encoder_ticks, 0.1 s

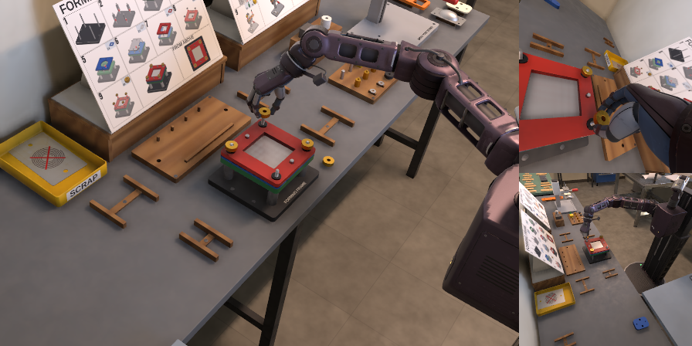R joints 95 33 -98 54 117 -57 -34, 653 -160 137, -1 1 -100, 66 75 0, 20, tips 13 24 104, 20 57 105, 5 57 105, -9 34 48, -18 34 44. Torso joints 568. Base. Camera 83 892 1080, 34 -64 -69, -82 -56 11
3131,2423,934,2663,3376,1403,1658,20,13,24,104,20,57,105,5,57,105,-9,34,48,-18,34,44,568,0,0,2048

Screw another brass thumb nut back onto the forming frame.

3129,2418,935,2656,3372,1406,1652,6,14,39,99,19,48,103,5,48,102,-9,35,47,-18,35,43,568,0,0,2048
